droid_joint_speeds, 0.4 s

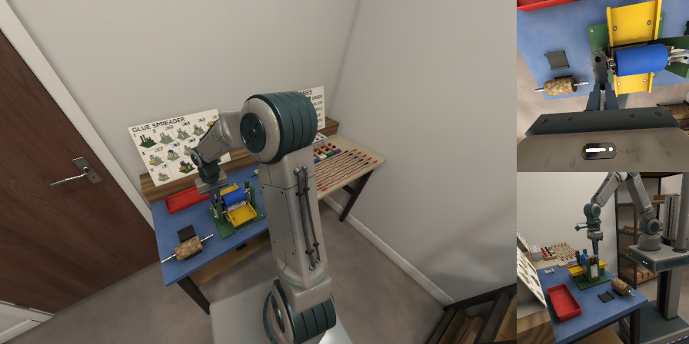R joints 0 20 21 112 -10 49 18, 489 132 993, 1 0 -100, 15 -99 0, 9. Torso joints 524. Base. Camera 2 122 1543, 71 -25 -66, -33 -94 0

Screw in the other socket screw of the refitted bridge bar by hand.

[-0.30, -0.03, -0.37, 0.00, 0.19, 0.00, 2.07, 1.00, -0.001, 0.000, 0.000, 0.000]
